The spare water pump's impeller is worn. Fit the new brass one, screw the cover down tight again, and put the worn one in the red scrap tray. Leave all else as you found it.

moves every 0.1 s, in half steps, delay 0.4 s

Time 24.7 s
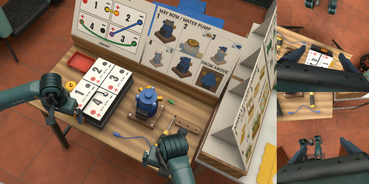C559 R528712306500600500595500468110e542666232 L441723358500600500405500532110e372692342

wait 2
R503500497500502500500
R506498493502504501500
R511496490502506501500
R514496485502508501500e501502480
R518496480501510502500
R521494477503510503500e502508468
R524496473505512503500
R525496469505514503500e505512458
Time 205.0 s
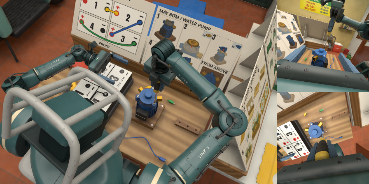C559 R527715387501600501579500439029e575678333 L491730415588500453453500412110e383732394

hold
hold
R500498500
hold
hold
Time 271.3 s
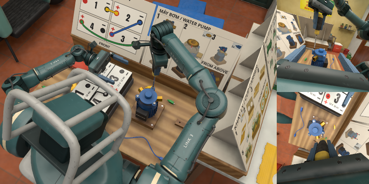C559 R526716408499600500480500598029e560666341 L490730415588500453453500412110e383733395

R500510500500440500500
R500510500500440500500
R500510500500440500500
R500510500500440500500
R504510501499440502500
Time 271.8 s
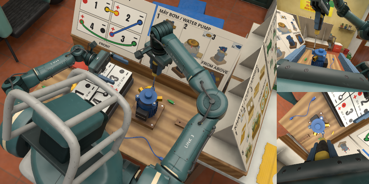C559 R526716408499600500432500573029e561668342 L490730415588500453453500412110e383733395

R503510503498438501500
R499510502498438499500
R498510499501440498500
R500510500500440500500
R502510501499440502500
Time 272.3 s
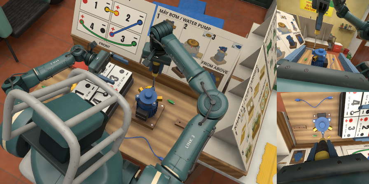C559 R526716408500600500404500528029e561670342 L490730415588500453453500412110e383733395

R500510500500440500500
R500510500500440500500
R500510500500440500500
R500510500500440500500
R500510500500440500500
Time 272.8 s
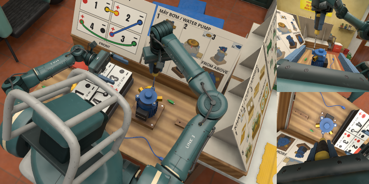C559 R526716408500600499403500474029e561672343 L490730415588500453453500412110e383733395

R501510502498440501500
R501510502498440501500
R500510500500440500500
R500510500500440500500
R500510500500440500500
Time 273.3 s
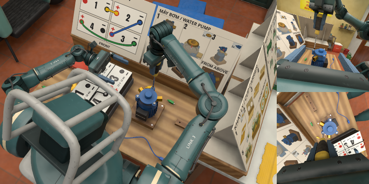C559 R526716408501600500431501428029e562673343 L490730415588500453453500412110e383733395

R500510500500440500500
R500510500500440500500
R501510502498440501500
R501510502498440501500
R500510500500440500500
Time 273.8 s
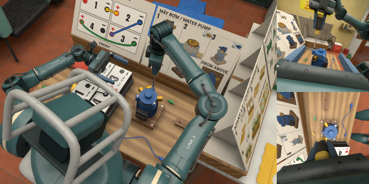C559 R526716408501600501484501401029e562675343 L490730415588500453453500412110e383733395

R500510500500440500500
R500510500500440500500
R499510502498440499500
R500510500500440500500
R501510498500440500500
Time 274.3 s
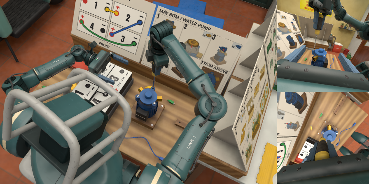C559 R526716408501600501532501405029e562676343 L490730415588500453453500412110e383733395

R502510501499440502500
R503510503498440501500
R499510502498440499500
R500510500500440500500
R500504500500454500500
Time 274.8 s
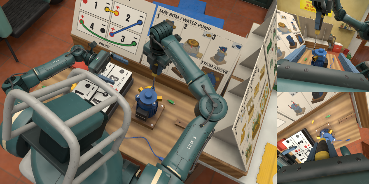C559 R526716408501600502576501435029e563677343 L490730415588500453453500412110e383733395

R501498498500482500500
R499498502498500499500
R499498502498508499500
R501498498500508500500
R501496498
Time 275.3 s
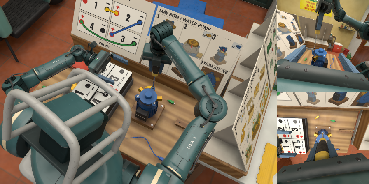C559 R526716408500600501598501480029e563678344 L490730415588500453453500412110e383733395

R501494498
R500494500
R500496500
hold
hold
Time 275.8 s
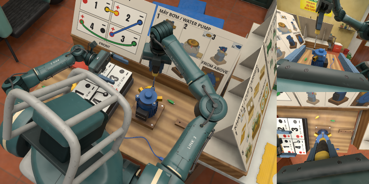C559 R526716408500600501597501477029e563678344 L491730415588500453453500412110e383733395

hold
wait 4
R500500500500520500500
R500500500500556500500
R500498500500582500500
R500498500500592500500
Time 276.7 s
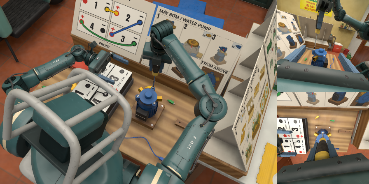C559 R526715408500600501597500477029e562677344 L491730415588500453453500412110e383733395

R498500499500594500500
R498500499500592500500
R498500499500590500500
R500500500500592500500
R500500500500594500500
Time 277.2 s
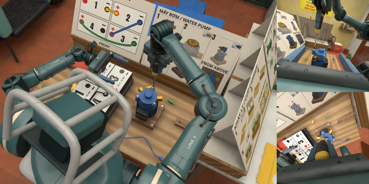C559 R526715408500600501566500425029e562677344 L491730415588500453453500412110e383733395

R500498500500592500500
R500498500500592500500
R500500500500592500500
R500500500500592500500
R500500500500592500500
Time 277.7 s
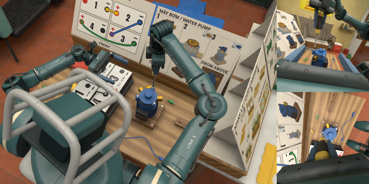C559 R526715408501600500479500402029e562675344 L491730415588500453453500412110e383733395

R500500500500594500500e499486496
R500500500500594500500
R502498501500592500500
R500500500500592500500
R502500501500594500500
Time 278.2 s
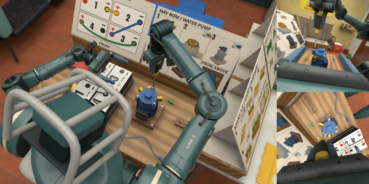C559 R526715408500600499413500451029e561673343 L491730415588500453453500412110e383733395

R500498500500592500500
R500498500500592500500
R501500498500592500500
R501500498500592500500
R500500500500592500500
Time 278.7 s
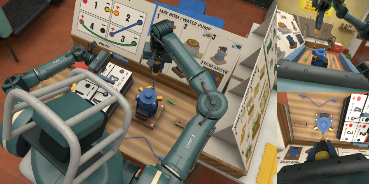C559 R526715408500600499403500526029e561671343 L491730415588500453453500412110e383733395

R498500499500592500500
R498500499500592500500
R499498502498592499500
R500498500500592500500
R500500500500572500500e497484495
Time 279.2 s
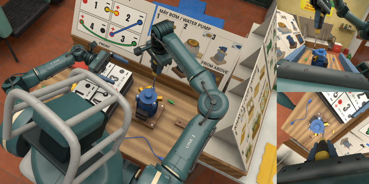C559 R526715408499600500463500593029e561668341 L491730415588500453453500412110e383733395

R501500498500536500500
hold
hold
R500500500500500500500
hold
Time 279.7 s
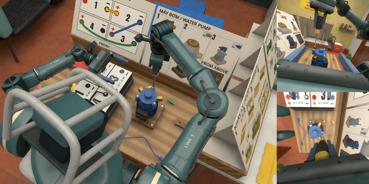C559 R526715408499600500528500596029e560666341 L491730415588500453453500412110e383733395

hold
hold
R499498502
hold
hold
R498500499
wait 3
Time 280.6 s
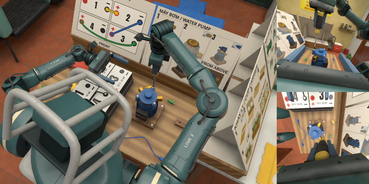C559 R526715408499600500529500596029e560665341 L491730415588500453453500412110e383733395

hold
hold
R500500500
R500502500
R500506500
R500506500
R500506500
R500506500
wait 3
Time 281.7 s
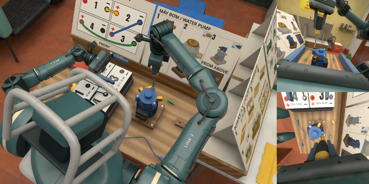C559 R526716408500600500529500596029e560665341 L490730415588500453453500412110e383732395

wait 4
R500508500
hold
R502510501
R502510501499488502500
R504508501499464502500
R500508500500448500500
R500510500500442500500
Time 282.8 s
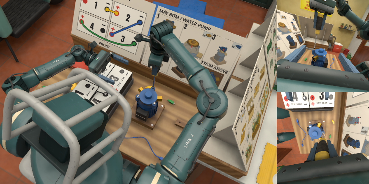C559 R526716408500600500529500596029e560666341 L490730415588500453453500412110e383733395

R500510500500440500500
R500510500500440500500
R502510501500440500500
R499510502498440499500
R499510502498440499500
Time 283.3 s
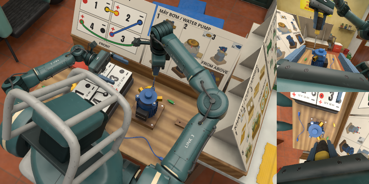C559 R526716408499600500497500600029e561667341 L490730415588500453453500412110e383733395

R502510501500440500500
R504510501499440502500
R504510501499440502500
R502510501500440500500
R498510499501440498500
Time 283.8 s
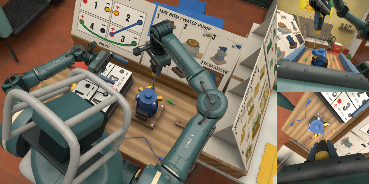C559 R526716408500600499446500584029e561669342 L490730415588500453453500412110e383733395

R502510501500440500500
R500510500500440500500
R500510500500440500500
R502510501500440500500
R502510501500440500500
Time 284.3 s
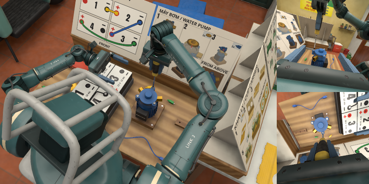C559 R526716408500600500410500544029e561671342 L490730415588500453453500412110e383733395

R500510500500440500500
R500510500500440500500
R499510502498440499500
R503510503498440501500
R504510501499440502500
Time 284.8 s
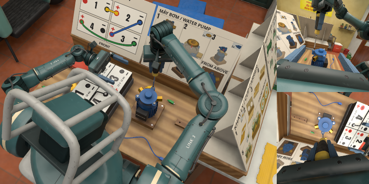C559 R526716408500600500401500486029e562673343 L490730415588500453453500412110e383733395

R500510500500440500500
R500510500500440500500
R500510500500440500500
R500510500500440500500
R500510500500440500500
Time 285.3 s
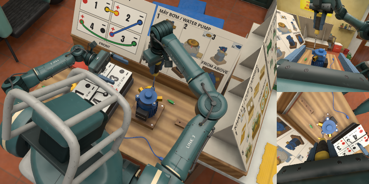C559 R526716408500600500419500441029e562674343 L490730415588500453453500412110e383733395

R499510502498440499500
R503510503498440501500
R504510501499440502500
R500510500500440500500
R500510500500440500500
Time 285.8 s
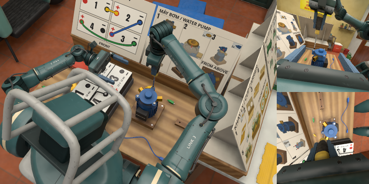C559 R526716408501600501462501408029e562675343 L490730415588500453453500412110e383733395

R502510501500440500500
R500510500500440500500
R500510500500442500500
R499512502498440499500
R499510502498440499500
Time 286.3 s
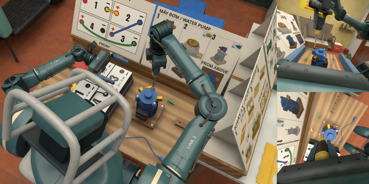C559 R526716408501600501515500401029e562676344 L490730415588500453453500412110e383733395

R501510498500440500500
R504510501499440502500
R503510503498440501500
R499510502498440499500
R498510499501440498500
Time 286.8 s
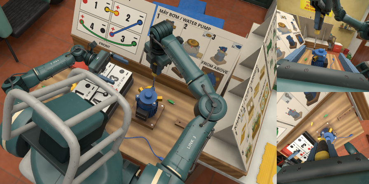C559 R526716408501600501564500423029e562677344 L490730415588500453453500412110e383732395

R500504500500456500500
R502500501
R501498498500502500500
R501498498500510500500
R501498498500508500500
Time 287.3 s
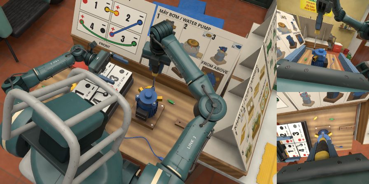C559 R526716408500600501595500467029e562678344 L490730415588500453453500412110e383733395

R500496500
R500494500
R500494500
R500496500
hold
